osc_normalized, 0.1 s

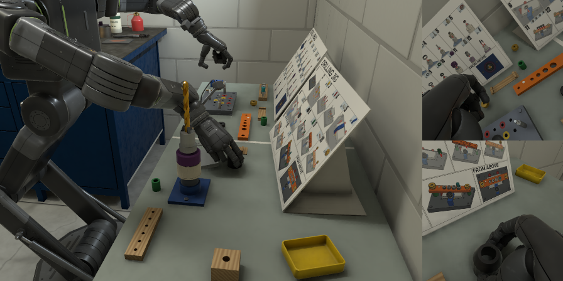R 532 -105 827, 39 26 -88, 57 -82 0, 37, tips 15 20 124, 23 72 125, 6 71 125, -10 40 62, -21 40 56. L 432 274 971, 0 -1 -100, -100 0 0, 33, tips 15 -14 108, 16 -80 109, 6 -44 74, -10 -41 66, -22 -40 60. Base. Camera 595 -978 1334, -13 88 -46, 99 14 -1

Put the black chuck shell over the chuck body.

[0.000, 0.000, 0.000, 0.000, 0.000, 0.000, 0.54, 0.000, 0.000, 0.000, 0.000, 0.000, 0.000, 0.000, 0.000, 0.000, 0.000, 0.000, -0.007, -0.003, -0.001, -0.009, 0.000, 0.000, 0.000, 0.000, 0.000, 0.000, 0.32, 0.000, 0.000, 0.000, 0.000, 0.000, 0.000, 0.000, 0.000, 0.000, 0.000, 0.000, 0.000, 0.000, 0.000, 0.000, 0.000, 0.000, 0.000]
